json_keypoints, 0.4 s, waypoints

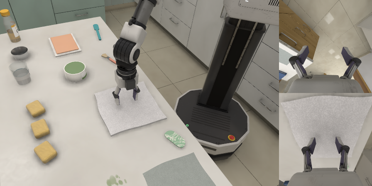R 655 -435 899, 0 0 -100, -65 76 0, 61. L 680 247 1054, 0 0 -100, 0 100 0, 96. Camera 1205 -227 1518, -68 -19 -71, -32 95 4
{"right": {"points": [655.2, -434.2, 1019.2, 681.7, -465.3, 899.3, 629.0, -403.8, 899.1]}, "left": {"points": [680.4, 247.3, 1174.1, 680.3, 305.2, 1054.1, 680.2, 189.2, 1054.1]}}

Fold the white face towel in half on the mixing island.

{"right": {"points": [653.3, -433.0, 997.1, 679.8, -462.5, 876.8, 627.1, -401.0, 877.4]}, "left": {"points": [679.9, 247.3, 1174.4, 680.0, 305.2, 1054.3, 679.9, 189.2, 1054.5]}}
